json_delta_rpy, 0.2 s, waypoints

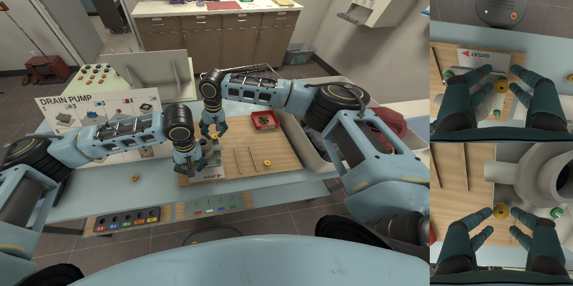R 506 -63 119, 0 0 -100, -11 99 0, 29, tips 19 -22 131, 19 23 132, -19 22 131, -19 -22 131. L 364 36 120, 0 0 -100, -11 99 0, 29, tips 19 22 131, 19 -23 131, -19 -23 131, -19 22 131. Base. Head -9 54. Camera 126 -11 583, 57 -9 -82, -15 -99 0

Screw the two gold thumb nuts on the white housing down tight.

{"right": {"position": {"x": -0.2, "y": -0.6, "z": -0.1}, "rotation": {"roll": -0.1, "pitch": 0.0, "yaw": -0.3}, "grip": 0.06, "thumb": {"thumb_x": 0.0, "thumb_y": 6.0, "thumb_z": 0.0}, "index": {"index_x": 0.0, "index_y": -8.7, "index_z": -1.0}, "middle": {"middle_x": 0.0, "middle_y": -6.6, "middle_z": 0.0}, "ring": {"ring_x": 0.0, "ring_y": 7.7, "ring_z": -0.5}}, "left": {"position": {"x": -0.7, "y": 0.3, "z": -0.6}, "rotation": {"roll": 0.2, "pitch": -0.1, "yaw": -0.5}, "grip": 0.10, "thumb": {"thumb_x": 0.0, "thumb_y": -6.8, "thumb_z": 0.0}, "index": {"index_x": 0.0, "index_y": 7.8, "index_z": -0.5}, "middle": {"middle_x": 0.0, "middle_y": 6.5, "middle_z": 0.0}, "ring": {"ring_x": 0.0, "ring_y": -8.2, "ring_z": -0.5}}, "base": {"forward": 0.3, "left": 0.0, "turn_left": 0.0}}
